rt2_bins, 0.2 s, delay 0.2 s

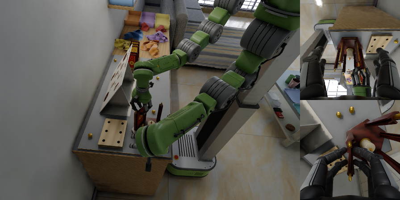R 485 199 980, 0 -1 -100, -85 52 -1, 12, tips 19 -14 146, 18 14 147, -18 14 146, -18 -14 146. L 435 420 1035, -3 -42 -91, 100 -8 0, 126, tips 18 74 147, 18 -74 147, -18 -74 147, -18 74 147. Base. Camera 475 736 1645, -4 -68 -74, -100 -3 8

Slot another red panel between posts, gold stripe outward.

0 128 128 143 128 128 128 230 128 128 128 128 128 128 128 128 128 128 128 128 128 128 128 128 128 128 0 128 128 128 128 128 128 128 128 128 128 128 128 128 128 128
